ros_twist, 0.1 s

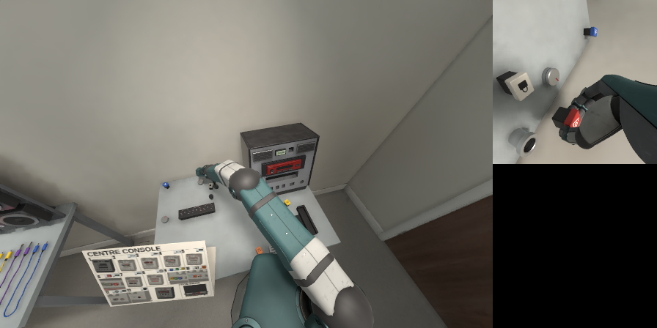R 537 598 83, 70 2 -71, -19 97 -16, 24, tips 16 28 124, 21 66 125, 4 68 125. Base. Head 16 50. Camera 14 195 894, 61 18 -77, 28 -96 0

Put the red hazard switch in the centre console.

twist: {linear: {x: -0.088, y: 0.014, z: 0.222}, angular: {x: 0.65, y: 0.19, z: -0.45}}
gripper: {position: 0.010}
thumb: {thumb_x: 0.000, thumb_y: 0.000, thumb_z: 0.000}
index: {index_x: 0.000, index_y: 0.000, index_z: 0.000}
middle: {middle_x: 0.000, middle_y: 0.000, middle_z: 0.000}
cmd_vel: {linear: {x: 0.000, y: 0.000}, angular: {z: 0.00}}
head: {pan: 0.00, tilt: 0.00}
